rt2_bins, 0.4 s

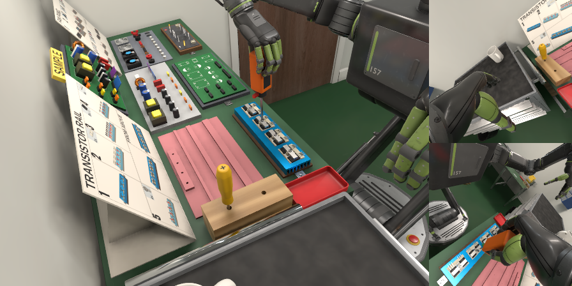R 388 -162 1022, 2 0 -100, -25 97 0, 38, tips 18 20 124, 20 72 125, 4 72 126, -13 73 121, -28 67 109. L 458 289 1124, 0 0 -100, -100 0 0, 96, tips 15 12 123, 21 -106 124, 4 -106 125, -13 -107 122, -28 -104 102. Base. Camera 814 425 1431, -30 -67 -68, -87 49 -10

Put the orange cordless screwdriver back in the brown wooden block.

0 128 128 133 128 128 128 200 129 154 116 128 114 123 129 121 125 129 124 127 128 127 128 128 128 128 128 128 128 0 128 128 128 128 128 128 128 128 128 128 128 128 128 128 128 128 128 128
